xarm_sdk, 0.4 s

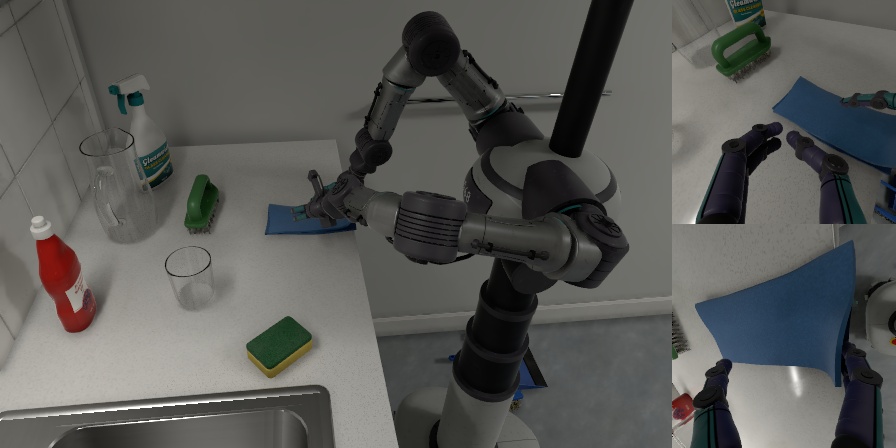R 338 -193 47, 43 -7 -90, -89 14 -43, 83, tips 0 -49 96, 8 50 96, -8 50 96. L 413 -112 99, 49 -62 -61, -84 -51 -16, 3, tips 0 8 96, 8 -7 96, -8 -7 97. Camera 431 700 715, -8 -78 -62, -99 10 1
right.set_servo_cartesian([337.5, -192.6, 46.9, -154.3, 0.0, -99.2])
right.set_gripper_position(850)
right.move_thumb(0.0, -49.1, 95.9)
right.move_index(7.6, 49.5, 96.1)
right.move_middle(-7.6, 49.9, 96.0)
left.set_servo_cartesian([412.6, -112.1, 98.9, -165.5, -51.0, -70.1])
left.set_gripper_position(30)
left.move_thumb(0.0, 7.6, 96.3)
left.move_index(7.6, -6.7, 96.4)
left.move_middle(-7.6, -6.5, 97.1)

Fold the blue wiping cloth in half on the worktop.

right.set_servo_cartesian([330.5, -191.6, 57.4, -161.8, -0.1, -99.1])
right.move_thumb(0.0, -49.0, 96.5)
right.move_index(7.6, 48.9, 96.3)
right.move_middle(-7.6, 47.9, 97.0)
left.set_servo_cartesian([411.4, -111.4, 99.6, -165.0, -50.6, -70.8])
left.set_gripper_position(35)
left.move_thumb(0.0, 7.8, 96.5)
left.move_index(7.6, -6.7, 96.1)
left.move_middle(-7.6, -6.5, 97.4)
